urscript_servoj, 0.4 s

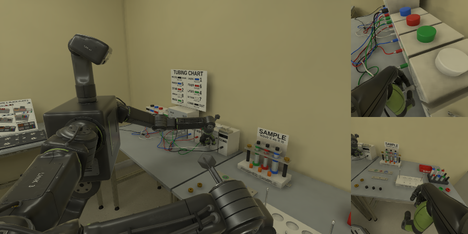R joints 73 90 -71 102 118 -55 -3, 425 -374 1068, -11 42 -90, 97 26 0, 17, tips 17 24 107, 17 69 107, 6 43 74, -10 40 66, -21 39 60. L joints 59 28 -44 48 21 -90 140, 642 418 895, 49 -1 -87, 49 -82 29, 2, tips 16 -34 106, 18 -57 108, 7 -45 63, -10 -43 56, -22 -42 51. Torso joints 471. Base. Camera 235 -713 1445, 14 95 -28, 99 -15 -1
servoj([1.2657, 1.5788, -1.2385, 1.7879, 2.0589, -0.9675, -0.0469]) # right
rq_move(210) # right
set_thumb([0.017, 0.024, 0.107]) # right
set_index([0.017, 0.069, 0.107]) # right
set_middle([0.006, 0.043, 0.074]) # right
set_ring([-0.010, 0.040, 0.066]) # right
set_little([-0.021, 0.039, 0.060]) # right
servoj([1.0289, 0.4857, -0.7646, 0.8392, 0.3599, -1.5703, 2.4415]) # left
rq_move(251) # left
set_thumb([0.016, -0.034, 0.106]) # left
set_index([0.018, -0.057, 0.108]) # left
set_middle([0.007, -0.045, 0.063]) # left
set_ring([-0.010, -0.043, 0.056]) # left
set_little([-0.022, -0.042, 0.051]) # left
set_torso([0.471])
set_base([0.000, 0.000, 0.0000])

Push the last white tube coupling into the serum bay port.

servoj([1.2656, 1.5758, -1.2386, 1.7855, 2.0576, -0.9682, -0.0461]) # right
set_index([0.016, 0.069, 0.107]) # right
set_middle([0.006, 0.044, 0.073]) # right
set_little([-0.021, 0.039, 0.059]) # right
servoj([1.0473, 0.4733, -0.7660, 0.8033, 0.3557, -1.5539, 2.4314]) # left
rq_move(255) # left
set_thumb([0.019, -0.050, 0.096]) # left
set_index([0.022, -0.040, 0.098]) # left
set_ring([-0.010, -0.043, 0.055]) # left
set_base([0.000, 0.000, -0.0002])
